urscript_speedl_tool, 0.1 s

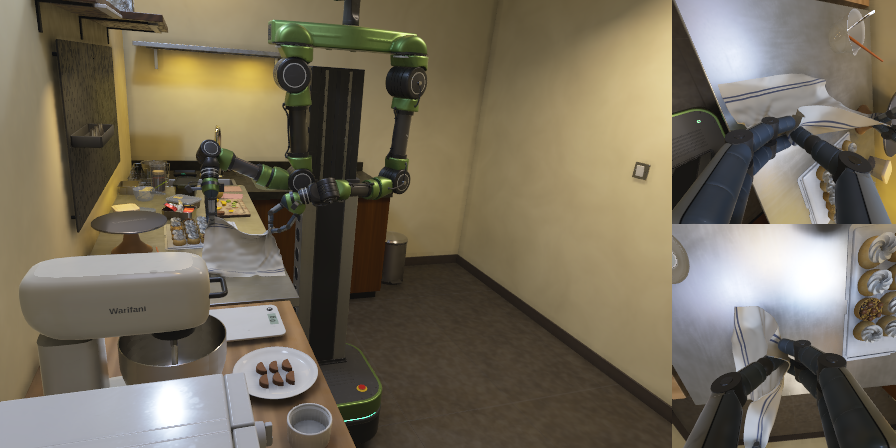R -405 538 1584, 2 100 3, -29 -3 96, 0, tips 0 -7 145, 12 2 147, -12 1 147. L -179 559 1575, -53 81 -24, -85 -53 9, 0, tips 0 15 144, 12 3 145, -12 3 145. Camera 1606, 2 31 95, 100 -7 0

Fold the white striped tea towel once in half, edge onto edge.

speedl(in_tool([-0.019, 0.120, 0.132, -0.14, -0.11, -0.03]), a=5) # right
rq_move(255) # right
set_thumb([0.000, 0.000, 0.000]) # right
set_index([0.000, 0.000, 0.000]) # right
set_middle([0.000, 0.000, 0.000]) # right
speedl(in_tool([-0.172, -0.035, 0.055, -0.14, 0.26, 0.09]), a=5) # left
rq_move(255) # left
set_thumb([0.000, 0.000, 0.000]) # left
set_index([0.000, 0.000, 0.000]) # left
set_middle([0.000, 0.000, 0.000]) # left
